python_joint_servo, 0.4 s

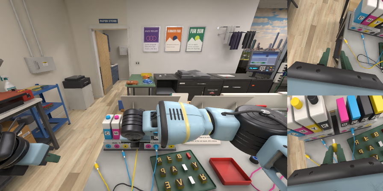R joints 117 9 -95 96 67 -85 90, 525 29 164, 50 0 -86, -1 -100 0, 13. L joints 118 79 -85 139 -105 83 -119, 413 320 205, 50 0 -87, 0 -100 -1, 33. Torso joints 463. Base. Head 0 22. Camera 171 0 538, 93 0 -38, 0 -100 0
right.servo_j([2.042, 0.156, -1.651, 1.684, 1.167, -1.484, 1.572])
right.gripper.move(0.013)
left.servo_j([2.065, 1.372, -1.487, 2.428, -1.830, 1.447, -2.079])
left.gripper.move(0.033)
torso.move(0.463)
base.move(0.000, 0.000, 0.000)
head.move(0.000, 0.388)

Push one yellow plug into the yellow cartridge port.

right.servo_j([2.039, 0.358, -1.657, 1.804, 1.159, -1.450, 1.498])
right.gripper.move(0.000)
left.servo_j([2.061, 1.372, -1.491, 2.427, -1.834, 1.445, -2.078])
torso.move(0.464)
head.move(0.000, 0.385)
